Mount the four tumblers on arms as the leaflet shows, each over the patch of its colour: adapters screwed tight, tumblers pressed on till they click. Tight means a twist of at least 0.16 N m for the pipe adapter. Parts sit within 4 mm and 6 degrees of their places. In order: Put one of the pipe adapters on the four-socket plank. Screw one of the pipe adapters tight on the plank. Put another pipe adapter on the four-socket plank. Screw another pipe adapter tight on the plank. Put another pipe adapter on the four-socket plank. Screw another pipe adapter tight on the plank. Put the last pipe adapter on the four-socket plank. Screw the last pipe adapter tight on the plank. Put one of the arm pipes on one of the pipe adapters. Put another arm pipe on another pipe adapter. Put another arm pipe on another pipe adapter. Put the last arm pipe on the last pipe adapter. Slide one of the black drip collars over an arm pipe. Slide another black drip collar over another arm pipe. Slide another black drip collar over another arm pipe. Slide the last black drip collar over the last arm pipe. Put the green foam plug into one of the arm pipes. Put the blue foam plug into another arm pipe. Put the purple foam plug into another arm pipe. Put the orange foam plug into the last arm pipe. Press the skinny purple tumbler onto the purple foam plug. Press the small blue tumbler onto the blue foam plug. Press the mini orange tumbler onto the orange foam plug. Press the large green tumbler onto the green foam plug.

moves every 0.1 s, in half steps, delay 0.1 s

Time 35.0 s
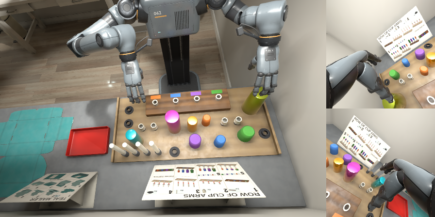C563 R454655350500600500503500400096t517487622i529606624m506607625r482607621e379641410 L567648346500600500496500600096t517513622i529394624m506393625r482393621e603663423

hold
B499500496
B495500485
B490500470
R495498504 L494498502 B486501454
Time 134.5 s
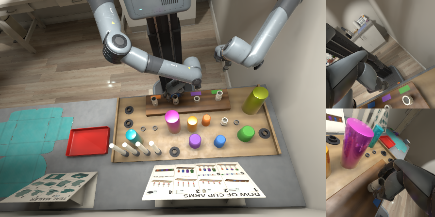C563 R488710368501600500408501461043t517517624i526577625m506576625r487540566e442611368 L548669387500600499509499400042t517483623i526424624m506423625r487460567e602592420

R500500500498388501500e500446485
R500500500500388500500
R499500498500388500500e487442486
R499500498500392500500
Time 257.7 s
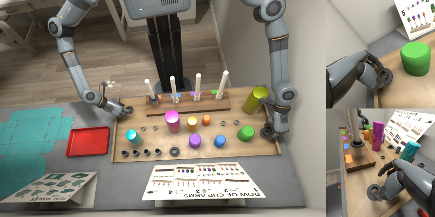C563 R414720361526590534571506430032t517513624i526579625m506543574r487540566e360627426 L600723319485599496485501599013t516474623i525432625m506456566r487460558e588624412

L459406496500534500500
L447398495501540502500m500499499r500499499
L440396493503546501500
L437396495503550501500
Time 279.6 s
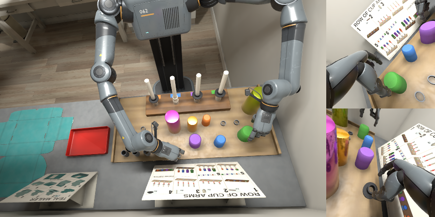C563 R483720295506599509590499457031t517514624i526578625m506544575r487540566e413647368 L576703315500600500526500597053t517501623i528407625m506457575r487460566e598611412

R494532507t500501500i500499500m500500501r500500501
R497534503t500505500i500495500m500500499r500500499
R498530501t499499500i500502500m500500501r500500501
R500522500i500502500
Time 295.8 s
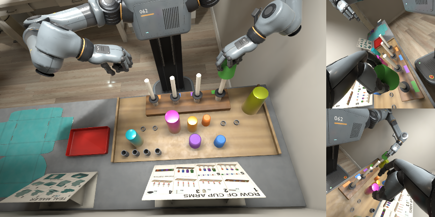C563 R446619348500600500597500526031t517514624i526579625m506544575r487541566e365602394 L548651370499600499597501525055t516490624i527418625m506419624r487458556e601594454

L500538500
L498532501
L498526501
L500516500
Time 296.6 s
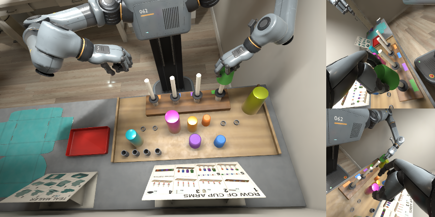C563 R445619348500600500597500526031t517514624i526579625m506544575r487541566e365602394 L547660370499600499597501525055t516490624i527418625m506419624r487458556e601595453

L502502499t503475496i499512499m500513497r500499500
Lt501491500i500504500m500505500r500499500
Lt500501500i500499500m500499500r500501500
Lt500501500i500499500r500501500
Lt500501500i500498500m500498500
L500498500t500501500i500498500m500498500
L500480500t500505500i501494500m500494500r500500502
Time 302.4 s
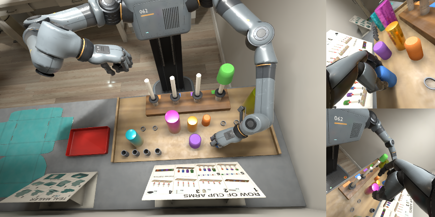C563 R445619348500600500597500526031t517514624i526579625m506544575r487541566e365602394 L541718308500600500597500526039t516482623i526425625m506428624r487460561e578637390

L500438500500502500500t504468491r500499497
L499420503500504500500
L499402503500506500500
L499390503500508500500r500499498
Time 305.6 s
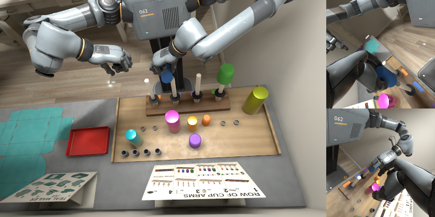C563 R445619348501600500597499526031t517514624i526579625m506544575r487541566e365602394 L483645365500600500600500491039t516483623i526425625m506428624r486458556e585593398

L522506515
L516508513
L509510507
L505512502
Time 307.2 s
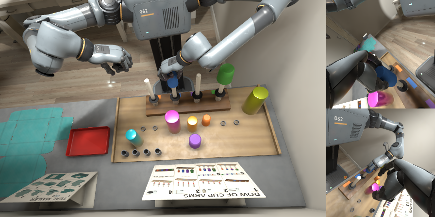C563 R445619348500600500597500526031t517514624i526579625m506544575r487541566e365602394 L488661368499600500600501491039t518483624i526425625m506428624r486457556e589598401

Lt502468491
hold
Lt502475494i499513497m500511496
Lt501491499i500505499m500504499
L503500501t501501500i500499500m500499500
Lt501501500i500499500m500499500
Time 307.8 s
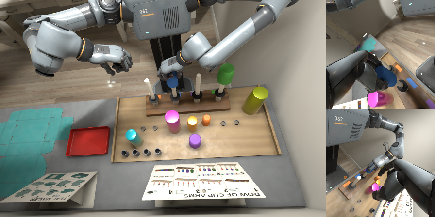C563 R445619348500600500597500526031t517514624i526579625m506544575r487541566e365602394 L488661368499600500600501491040t517483624i526425625m506428624r486457556e589598401

L500500500t500501500i500498500m500498500
Lt500501500i500498500m500498500
L500496500t500505500i500495500m500494500r500501502
L500480500t500509500i501490500m500489500r500501505
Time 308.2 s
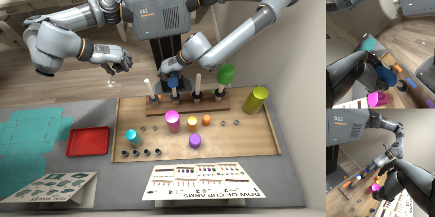C563 R445619348500600500597500526031t517514624i526579625m506544575r487541566e365602394 L488661368499600500600501491045t518486624i526422625m506425624r486457556e589598401

L501460497t499512500i501486500m500485500r500501505
L507446482500496500500t499511500i501488500m500486500r500501505
L514444461500492500500r500501505
L525468428500488500500r500501504
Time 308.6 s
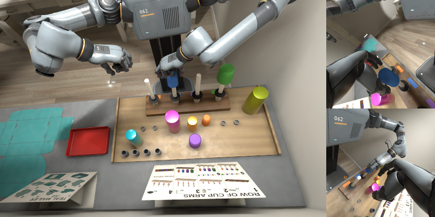C563 R445619348500600500597500526031t517514624i526579625m506544575r487541566e365602394 L488654367499600500600501492072t517498624i528408625m506410625r487458562e589596402

L537494399500482500500r500501503
L544510385500478500500
L544512385500476500500
L542514386499474498500
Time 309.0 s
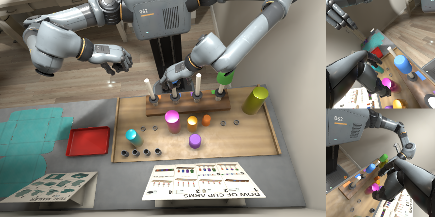C563 R445619348500600500597500526031t517514624i526579625m506544575r487541566e365602394 L495650347500600500600500505078t516501624i528406625m506406624r487460566e588597400

L542518386499474498500
L540532391498474501500
L538550396498472501500
L533572411497472499500
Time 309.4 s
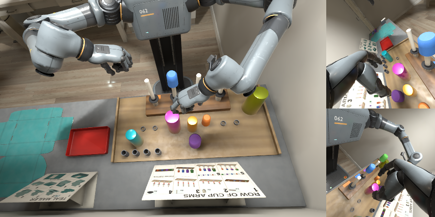C563 R445619348500600500597500526031t517514624i526579625m506544575r487541566e365602394 L504655323500600501597500523078t516501624i528406625m506406624r487460566e583601393

L528592429497472499500
L518610455497472499500e488536483
L507616477497474499500
L503614492497478499500
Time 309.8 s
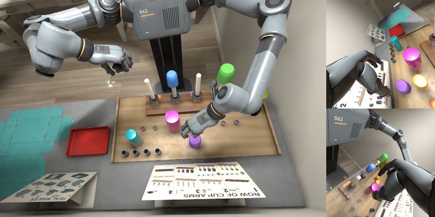C563 R446619348500600500597500526031t517514624i526579625m506544575r487541566e365602394 L510673308500600501591500542078t516501624i528406625m506406624r487460566e579609388

L502606499500482500500
L501590502500486500500
L498572501498490501500
L498554501
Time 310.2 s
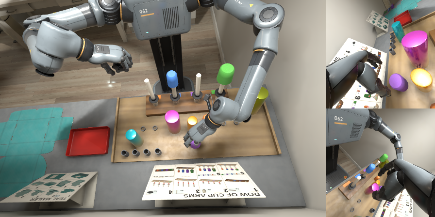C563 R446619348500600500597500526031t517514624i526579625m506544575r487541566e365602394 L511695307500600501584499554078t516501624i528406625m506406624r487460566e577617386

L499536503497496499500
L501518502
L500506500500500500500
L500500500
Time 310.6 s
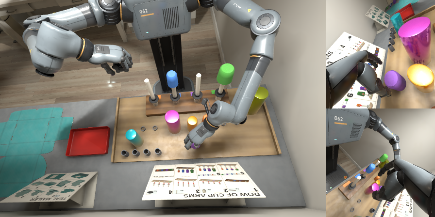C563 R445619348500600500597500526031t517514624i526579625m506544575r487541566e365602394 L511704307500600500582500557078t516501624i528406625m506406624r487460566e577621385

hold
L499502503
L498516510
L497534519
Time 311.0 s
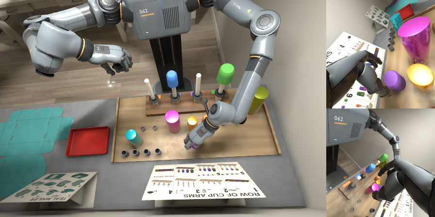C563 R445619348500600500597500526031t517514624i526579625m506544575r487541566e365602394 L510704307500600500582500557078t516501624i528406625m506406624r487460566e577622385

L498548516
L501554506
L500546500
L500530500
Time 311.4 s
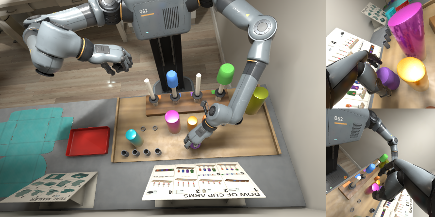C563 R446619348500600500597500526031t517514624i526579625m506544575r487541566e365602394 L510715310500600500582500557078t516501624i528406625m506406624r487460566e576627386

L500514500
hold
hold
hold
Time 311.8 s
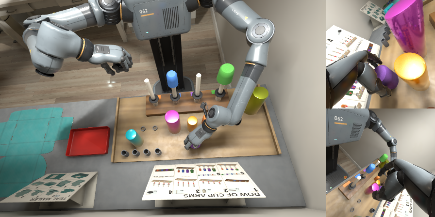C563 R445619348500600500597500526031t517514624i526579625m506544575r487541566e365602394 L510717310500600500582500557078t516501624i528406625m506406624r487460566e575630386

L500502500t500498500i500502500m500503500
L500504500t500492500i499507500m500509500
Lt500489500i499511500m500512500
Lt500489500i499511500m500512500
Lt500490500i499511500m500512500
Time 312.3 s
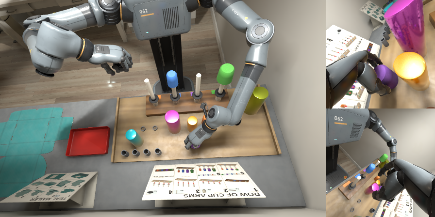C563 R445619348500600500597500526031t517514624i526579625m506544575r487541566e365602394 L510718310500600500582500557064t517494624i527413625m506414625r487460566e575630386

Lt500502500i499511500m500501500
Lt501490500i500503500m500504499r500500499
Lt502475497i500506499m500508498r500500497
Lt503464493i499510498m500513496
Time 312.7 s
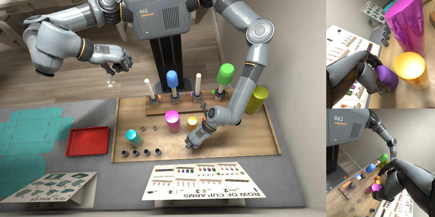C563 R445619348500600500597500526031t517514624i526579625m506544575r487541566e365602394 L510718310500600500582500557056t516493624i526421625m506420625r487460566e575630386

Lt502468494i499513498m500514496r500500497
L501496502t502468493i499517497m500518495r500500497
L501480502i499518497m500519495r500500497
L500460500r500500497
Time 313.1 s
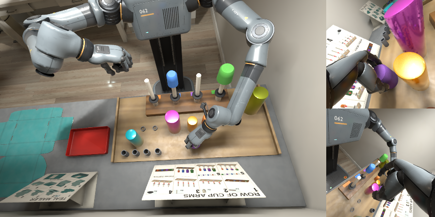C563 R445619348500600500597500526031t517514624i526579625m506544575r487541566e365602394 L510718310500600500582500557053t516488624i527419625m506419624r487460562e575630386

L500438500500506500500
L500418500500516500500t503467493i499516498m500518496r500499497
L500400500500524500500
L499388503500528500500
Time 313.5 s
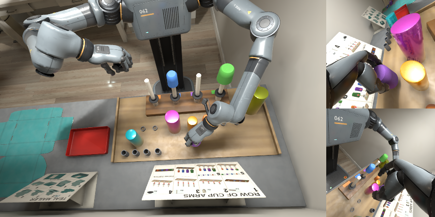C563 R445619348500600500597500526031t517514624i526579625m506544575r487541566e365602394 L510705310500600500585500553053t516489624i527419625m506420624r487459559e578623386

L499380507500532500500r500499499
L499380513502536499500
L498384529502538499500
L497390547502540499500
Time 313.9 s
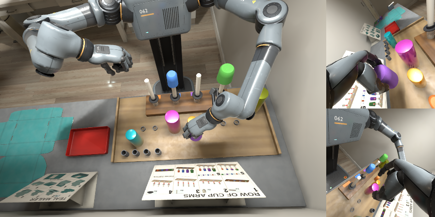C563 R445619348500600500597500526031t517514624i526579625m506544575r487541566e365602394 L510681311500600499595500532053t516489624i527419625m506420625r487458557e580614388

L497404569502542499500
L498416586503542501500
L498430597503540501500
L497442604502540499500
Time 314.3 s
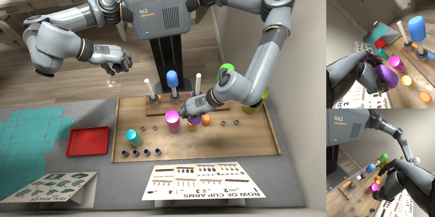C563 R445619348500600500597499526031t517514624i526579625m506544575r487541566e365602394 L510660325500600499600500502053t516489624i527419625m506420625r487458557e584605393

L496452611502538499500
L496458611502536499500
L496462606502532499500
L498466595503526501500e519480538
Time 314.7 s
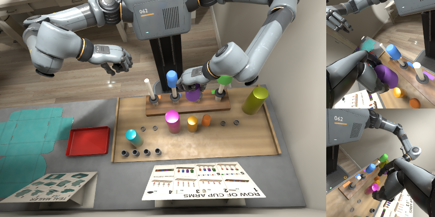C563 R445619348500600500597499526031t517514624i526579625m506544575r487541566e365602394 L509649347500600499597499474053t516489624i527419625m506420625r487458557e590600402

L498470580503520501500
L497480564503516501500
L497498538502510499500
L499514518
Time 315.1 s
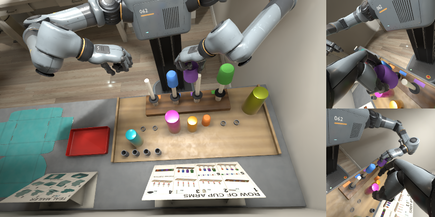C563 R445619348500600500597500526031t517514624i526579625m506544575r487541566e365602394 L509642365500600499591500460053t516489624i527419625m506420625r487458557e594597409

L500514504
hold
hold
hold
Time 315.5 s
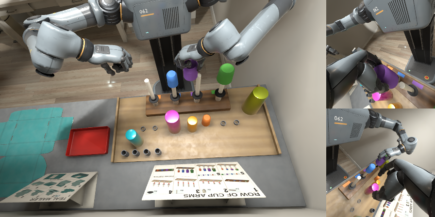C563 R446619348500600500597500526031t517514624i526579625m506544575r487541566e365602394 L508644367500600500591500458053t516489624i527419625m506420625r487458557e594598410

L511500504
L522502506t504467493r500499499
L534502507
L536504508
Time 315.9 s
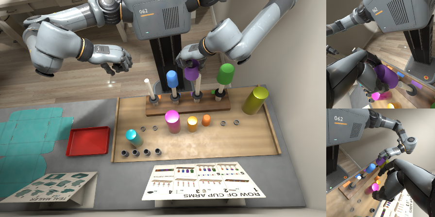C563 R445619348500600500597500526031t517514624i526579625m506544575r487541566e365602394 L511644367500600500591500458053t516489624i527419625m506420625r486458557e595598412

L532506508
L522508506
L512508503
L506510499
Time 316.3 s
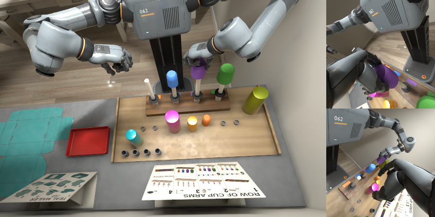C563 R446619348500600500597500526031t517514624i526579625m506544575r487541566e365602394 L517646369500600500591500458053t517489624i527419625m506420625r486457556e598598417

L502514499
L500518500
L500526500
L500532500
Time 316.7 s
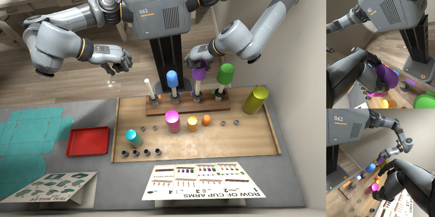C563 R445619348500600500597500526031t517514624i526579625m506544575r487541566e365602394 L518649369500600500591500458053t517489624i527419625m506420625r486457556e598599418

L500536500
L500538500
L500532500
L499524503
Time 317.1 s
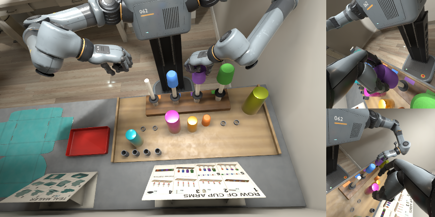C563 R445619348500600500597500526031t517514624i526579625m506544575r487541566e365602394 L518656369500600500591500458053t517489624i527419625m506420625r486457556e598601417

L499518503
L500512500
hold
hold
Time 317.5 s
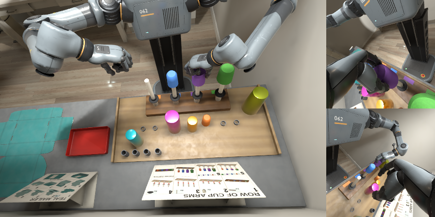C563 R445619348500600500597500526031t517514624i526579625m506544575r487541566e365602394 L518660369500600500591500458053t517489624i527419625m506420625r486457556e599602416

hold
Lt501483498i499508499m500509498
L500500500t500501500i500501500m500501500
Li500499500m500499500
Lt500501500i500498500m500498500
Lt500501500i500497500m500498500
L501496502i500497500m500497500
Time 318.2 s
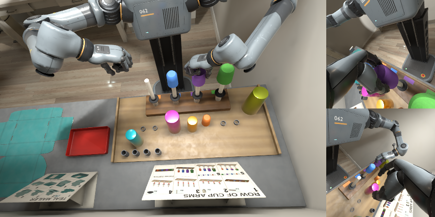C563 R445619348500600500597500526031t517514624i526579625m506544575r487541566e365602394 L518660369500600500591500458057t517492624i527418625m506418625r486457556e599602416

L501478502t500507500i501492500m500492500r500502504
L502456499500502500500m500492500r500503506
L503430492500506500500t500504500r500502508
L505416481500510500500e487476486
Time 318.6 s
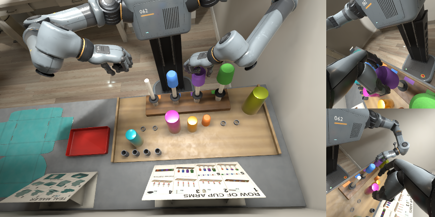C563 R446619348500600500597500526031t517514624i526579625m506544575r487541566e365602394 L518656369500600500590500457070t516497624i527410625m506411625r487459560e599601417

L515430443500516500500r500500504e478484459
L525454408500520500500e466500432
L532492388502524499500r500500502e455510417
L532524388500528500500
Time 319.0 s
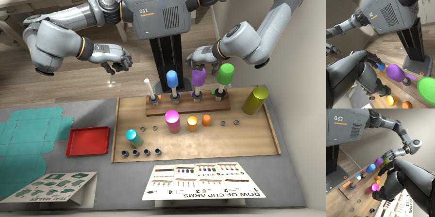C563 R445619348500600500597500526031t517514624i526579625m506544575r487541566e365602394 L521641358499600500585500448072t516498624i528409625m506409625r487460566e594598409

L525564408499530498500
L518596436499530498500
L510618463499532498500
L506626484497532499500
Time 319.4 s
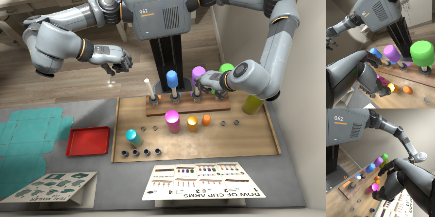C563 R445619348500600500597500526031t517514624i526579625m506544575r487541566e365602394 L527653338499600501572501431072t516498624i528409625m506409625r487460567e584605393

L502630495497530497500
L501628497497528499500
L500618500499526498500
L498608501499522498500
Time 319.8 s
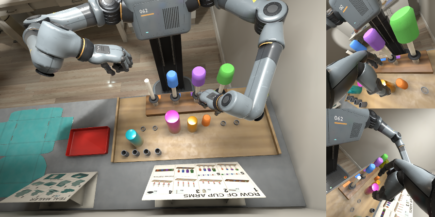C563 R446619348500600500597500526031t517514624i526579625m506544575r487541566e365602394 L527679336499600500555501416072t516498624i528409625m506409625r487460567e578616386

L498592501499516498500
L500572500498512501500
L501552502498508501500
L501536502
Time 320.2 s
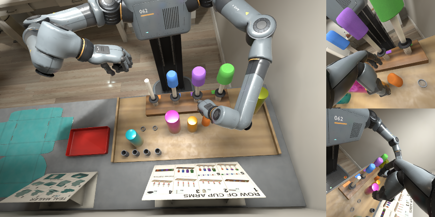C563 R445619348500600500597500526031t517514624i526579625m506544575r487541566e365602394 L527699336500600501543501410072t516498624i528409625m506409625r487460567e573625383

L500518500
hold
L500500500
hold
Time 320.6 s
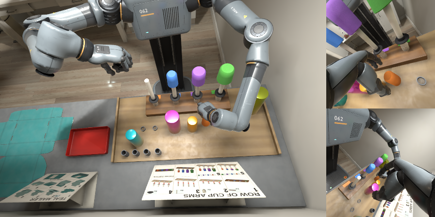C563 R445619348500600500597500526031t517514624i526579625m506544575r487541566e365602394 L527704336500600500542500409072t516498624i528409625m506409625r487460567e572627383

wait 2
L501516506t500495500i500505500m500505500
L501534513
L500548511t500495500i500505500m500505500e496516500
L502550504499500498500i500501500m500501500
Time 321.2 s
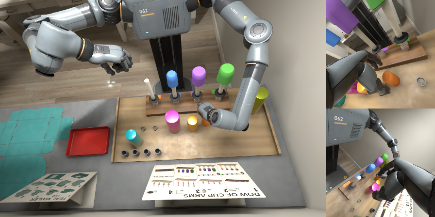C563 R445619348500600500597500526031t517514624i526579625m506544575r487541566e365602394 L527708338500600500542500409065t517495624i527413625m506413625r487460567e572629383

L502542499t501489500i500506500m500505499r500500498
L500530500t500498500i500502500m500501500r500500499
L500516500t500491500i500505500m500505500r500500498
Lt500504500i500498500m500499500r500500501
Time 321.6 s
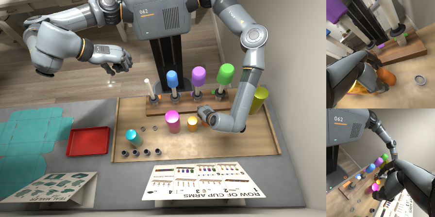C563 R445619348500600500597500526031t517514624i526579625m506544575r487541566e365602394 L528717338500600500542500409054t517487624i527417625m506417624r487460566e570633382

hold
hold
L498500501t500497500i500503500m500503500
Lt500490500i499510500m500509500
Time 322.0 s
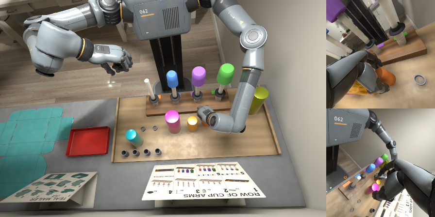C563 R446619348500600500597500526031t517514624i526579625m506544575r487541566e365602394 L528718338500600500542500409058t517490624i527416625m506416624r487460566e569633382

L498500501t500488500i499512500m500512500
Lt500489500i499512500m500512500
Lt500490500i499512500m500511500
Lt500496499i500503499m500501500
